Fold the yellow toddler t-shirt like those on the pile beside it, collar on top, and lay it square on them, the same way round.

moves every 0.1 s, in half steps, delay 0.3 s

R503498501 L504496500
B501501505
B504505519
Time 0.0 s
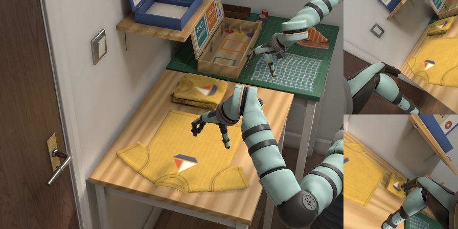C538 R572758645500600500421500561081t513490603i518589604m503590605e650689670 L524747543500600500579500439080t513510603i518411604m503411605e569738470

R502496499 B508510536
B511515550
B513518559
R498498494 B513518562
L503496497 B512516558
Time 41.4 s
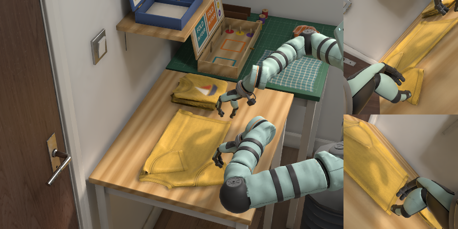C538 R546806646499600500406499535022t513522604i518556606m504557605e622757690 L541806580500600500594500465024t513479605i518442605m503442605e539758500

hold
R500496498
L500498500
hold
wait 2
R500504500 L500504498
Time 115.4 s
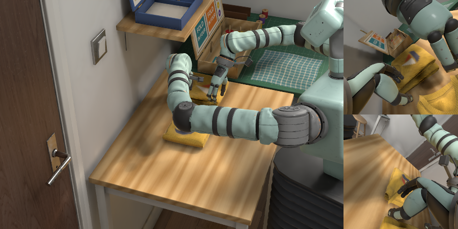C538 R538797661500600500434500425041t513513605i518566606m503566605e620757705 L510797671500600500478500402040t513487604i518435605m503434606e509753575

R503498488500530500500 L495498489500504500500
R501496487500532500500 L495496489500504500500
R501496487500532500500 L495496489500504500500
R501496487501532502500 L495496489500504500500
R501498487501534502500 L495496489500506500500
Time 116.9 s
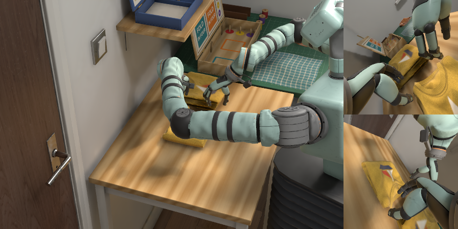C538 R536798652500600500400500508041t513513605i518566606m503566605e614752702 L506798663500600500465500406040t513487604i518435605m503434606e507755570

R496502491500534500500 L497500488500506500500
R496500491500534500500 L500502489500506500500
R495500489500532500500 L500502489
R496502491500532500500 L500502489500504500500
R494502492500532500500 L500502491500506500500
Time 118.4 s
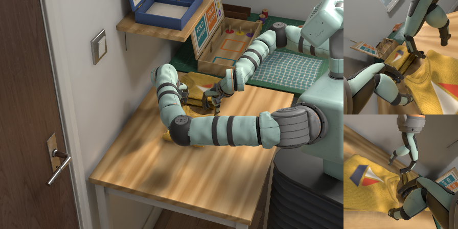C538 R531802646500600500441500581041t513513605i518566606m503566605e593746684 L504802656500600500454500411040t513487604i518435605m503434606e507758565

R501498497500508500500
R502496499501504502500 L502498499
hold
hold
hold
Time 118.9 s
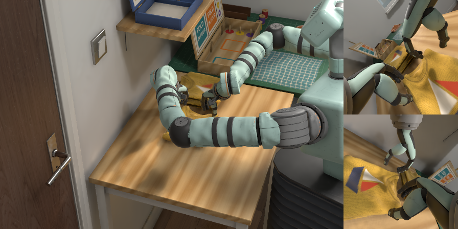C538 R530802645500600500451500587041t513513605i518566606m503566605e590745680 L504802655500600500452500412040t513487604i518435605m503434606e507758564

hold
L504496500
R505498502 L504496505
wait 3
R502502499 L504502498
R502508499 L504508498
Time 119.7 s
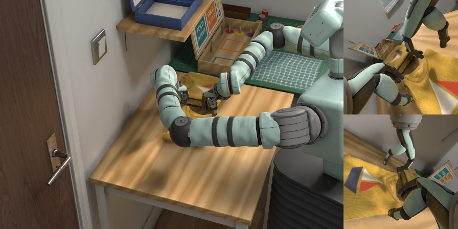C538 R530802646500600500451500587041t513513605i518566606m503566605e590745681 L504802655500600500452500412040t513487604i518435605m503434606e507758565

R502510499 L504512498
R500512500 L504514498
R500516500499500498500 L504514498
R502518499 L504516498
R502518499 L502516499
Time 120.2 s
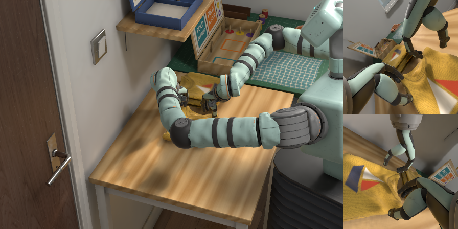C538 R529805646500600500451500587041t513513605i518566606m503566605e590747680 L504805655500600500452500412040t513487604i518435605m503434606e507760565

R500516500 L502516499
R500516500 L504516498
R502514499 L504514498
R502512499 L504512498
R502510499 L504510500
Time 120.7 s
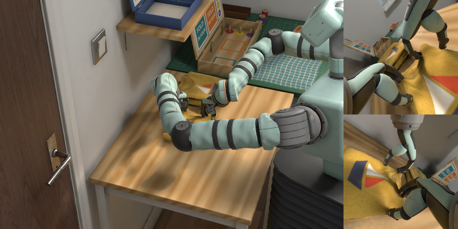C538 R529811646501600500451501587041t513513605i518566606m503566605e590751679 L504811655500600500452500412040t513487604i518435605m503434606e508763565

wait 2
L502498499
Ri499500499
hold
Lm500500499
hold
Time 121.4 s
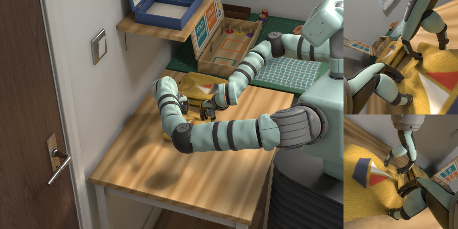C538 R529813645500600500451500587040t513513605i518565605m503566605e590753679 L504813655500600500452500412040t513487604i518435605m503434605e508765565

hold
R503500501
R503502501i501500501 L502500499i500500501m500499501
R502502499
R502502499 L503500501
R503502501 L503500501
R503502501 L502502499
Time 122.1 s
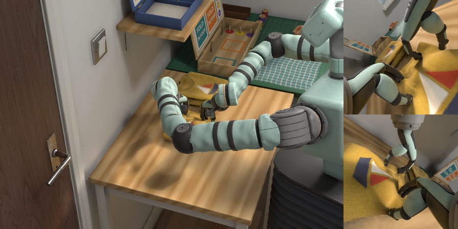C538 R529814645500600500451500587040t513513605i518565605m503565605e590753679 L504814655500600500452500412040t513487604i518434606m503434605e508765565

hold
R502502499m501501500
Li500499499m501501500
R503502501 L503502501
hold
Rt499500500i500501500
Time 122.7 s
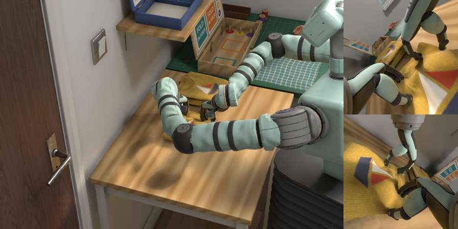C538 R529814645500600500451500587040t513513605i518565606m504566605e590754678 L504814655500600500452500412040t512487604i518435606m503434605e509765565

R502502499 L502502499t501499500
Rm499500501 Lm499500500
Rt500501500
hold
Ri500501500 Li500500501
R503504501
Rm500501500
Lm500500501
hold
Rt500502500i500499500m500499500 Lt501498500i500502500m500502500
R501502502t500505500i500495500m500495500 Lt500495500i500506500m500505500
Rt500505500 Lm500505500
Rt500505500m500495500 Lt500495500i500506500m500505500
R503502501t500505500i500496500m500495500 Lt500495500i500507500m500505500
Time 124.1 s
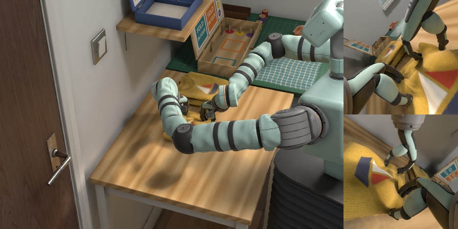C538 R529815646500600500451500587036t512515605i518564605m503563605e590754678 L504814655500600500452500412036t513486604i518437606m503437605e509765565

R501502502t500505500i500496500m500495500 Li500507500m500505500
Rt500505500i500496500m500495500 Lt500495500i500508499m500505500
R503504501t500506500i500496501m500495500 Lt500494500i500508499m500505500
R503504501t500506500i500496501m500494500 Li500508499m500505500
R503502501t500506500i500495500m500494500 Lt500493500m500505500
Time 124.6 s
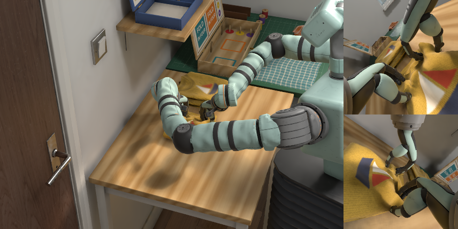C538 R528815646500600500451500587026t512520605i518560605m503559605e590754679 L504814655500600500452500412027t512483605i518443606m503443605e509765565

Rt500506499i500493499m500494499 Lt500493500i500507500m500505500
R501504502t500507499i500492499m500493499 Lt500492500i500507500m500505500
Rt500507499m500493499 Lt500491499i500508499m500505500
Ri500494500 L500502500t500496499i499510498m500506500
R502504499t500506500i500494500m500494500 Li499509498m500506500
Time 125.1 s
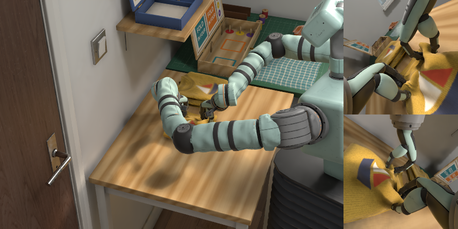C538 R528814647500600500451500587015t512527605i518554606m503553606e590754679 L504814655500600500452500412016t513479606i518450607m503449605e509765565

R501504502t501504499i500497499m500497499 L502502499i500508498m500506500
Rt502514496i499491497m500494498 Lm500506499
Rt503523491i499485494m500491496 Lm500506499
Rt503526489i499484494m501490496 Lt500493499i499501500m500502499
Lt501484496i498506498m501504498
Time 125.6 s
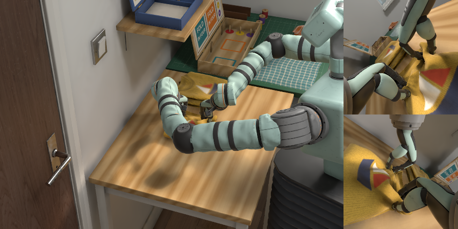C538 R528814647500600500451500587009t513529605i518550606m503550606e590754679 L504814655500600500452500412007t513477605i518459605m503457606e509765565

Rt503523490 L501502497t502476492i498512494m501507496
R503502501 Lt502474490i498515493m501509495
Lt502476491
hold
hold
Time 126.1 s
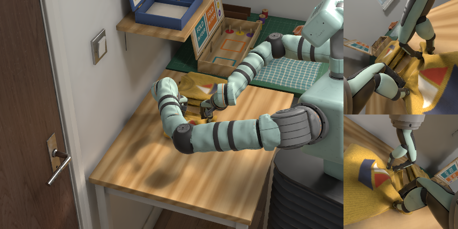C538 R528814647500600500451500587005t513531605i517548605m504548605e590754679 L504814655500600500452500412001t513473605i517460605m504458605e509765565

Lm500508496
R502502499 Lt502476491
Lt502475490
Li498515492
hold
hold
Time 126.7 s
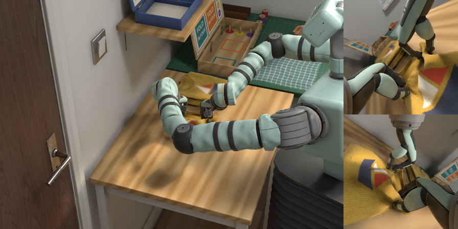C538 R528814647500600500451500587005t513531605i517548605m504548605e590754679 L504814655500600500452500412000t513473605i518460605m502461605e509765565

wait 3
R502496499 L501494502
R502488499 L500488500
R503480501 L502480499m502507497
R503474501 L504474498
R504472500 L504472500
R504470498 L504470500
R502468499 L502468499
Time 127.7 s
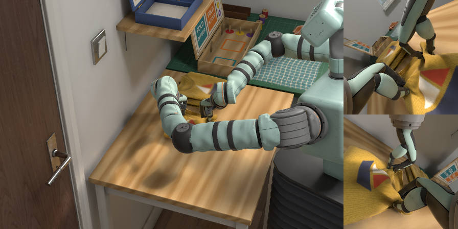C538 R527812647500600500451500587004t513531605i517548605m504548605e590751680 L504811655500600500453500412000t513473605i517460605m502462605e508763565

R503470501 L502468499
R503470501 L503472501
R504472498 L504474500
R504478498 L504476500
R503480501 L502480499
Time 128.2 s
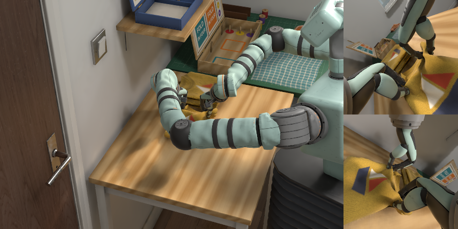C538 R528804647500600500451500587004t513531605i517548605m504548605e590746680 L504804655500600500453500412000t513473605i517460605m502462605e507759564

L502488499
hold
hold
hold
hold
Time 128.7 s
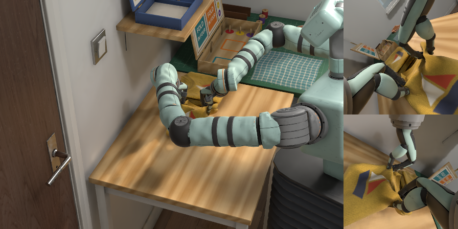C538 R528800647500600500451500587004t513531605i517548605m504548605e590744681 L504800655500600500452500412000t513473605i517460605m502462605e506758564

R509490500500496500500 L507490497500498500500
R515482500501494502500 L513482494500496500500
R518478501501492502500 L517478495500494500500
R519476503500492500500 L518478496500492500500
R521474502500492500500 L518476496500490500500
R521474504500490500500 L520474496500488500500
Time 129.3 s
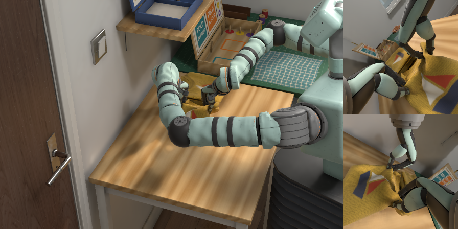C538 R530798648500600500447500585004t513531605i517548605m504548605e591742683 L506797654500600500455500411000t513473605i517460605m502462605e506756562

R522474506499488498500 L520474496500488500500
R523474507499486498500 L521474497500488500500
R522474510500486500500 L521474497500486500500
R523474514500486500500 L521474497499484498500
R523476514500484500500 L522474499499484498500
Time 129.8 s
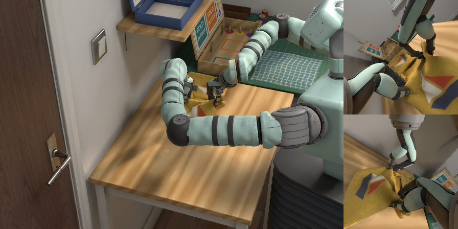C538 R535791649500600500439500579004t513531605i517548605m504548605e596738688 L511791653500600500465500406000t513473605i517460605m502462605e504752559

R522478515500482500500 L520476500500482500500
R521478517500480500500e533516529 L521478502500480500500
R518478521500480500500 L521480504500480500500
R519480524500478500500 L522480506500478500500
R519482529500476500500 L522482506500476500500
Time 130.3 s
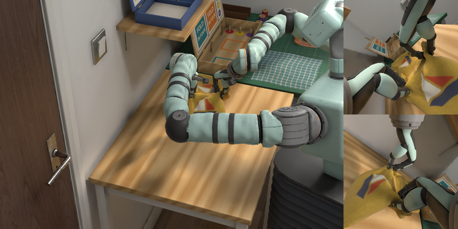C538 R540785653500600500426500568004t514531605i517548605m504547605e604738696 L515785653500600500481500402000t512473605i517460605m502462605e504747558

R519482533499474498500 L522480510500474500500
R521482537499472498500 L523480514500472500500
R520482539500470500500 L526482515500470500500
R518484540500470500500 L528482514500470500500
R518486540500470500500 L526486515500470500500
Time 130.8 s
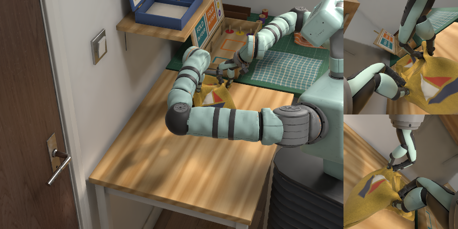C538 R545781661500600500412500548004t515531605i517548605m504547605e617742705 L521781655500600500505500400000t512473605i517460605m502462605e504741560

R516488541500470500500 L525488517500470500500
R512490543500470500500 L526490519500470500500
R510492542500470500500 L523490518501470502500
R507494541500470500500 L521492519501470502500
R505496537500472500500 L521496517500472500500
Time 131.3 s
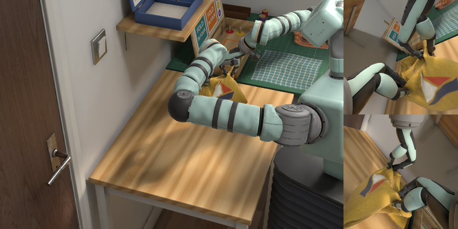C538 R549778673500600500402500521003t516531605i517548605m504547605e632746711 L528778660500600500533500406000t512472605i517461605m502462605e506736569

R503496536500474500500 L519498518500474500500
R500496535500474500500 L515496520500474500500
R496498535500474500500 L513496520500474500500
R496498535502474499500 L513496519500474500500
R495496533503476501500 L511496519500476500500
